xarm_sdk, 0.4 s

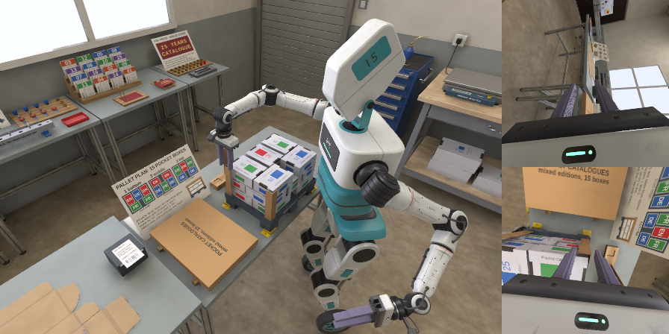R 543 -177 280, 0 0 -100, 70 -71 0, 45. L 199 490 155, 98 6 -18, 17 1 98, 46. Base. Camera 506 863 1122, -6 -77 -64, -100 8 0
right.set_servo_cartesian([542.5, -177.1, 280.4, 180.0, -0.1, 44.4])
right.set_gripper_position(299)
left.set_servo_cartesian([199.5, 490.5, 155.3, 100.1, -0.1, 93.4])
left.set_gripper_position(303)
base.move(0.0, 0.0, 0.0)

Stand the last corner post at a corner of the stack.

right.set_servo_cartesian([543.8, -205.8, 303.0, 180.1, -0.1, 33.5])
